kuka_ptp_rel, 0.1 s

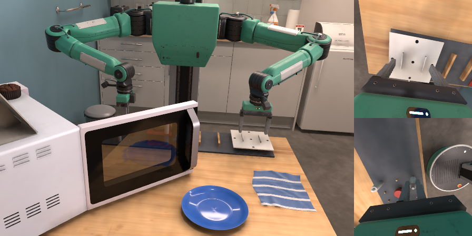R joints 79 53 -102 121 -107 76 -20, 461 -224 63, 0 0 -100, -100 -1 0, 17. L joints 82 61 -101 111 -101 74 -128, 520 327 76, 1 -1 -100, 1 -100 1, 94. Torso joints 604. Base. Camera 1708 94 634, -91 -7 -41, -9 100 4

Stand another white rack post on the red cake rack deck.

R: PTP_REL {A1 1.07, A2 -1.57, A3 0.79, A4 -0.35, A5 1.49, A6 1.11, A7 0.84}
R: GRIP(0.0)
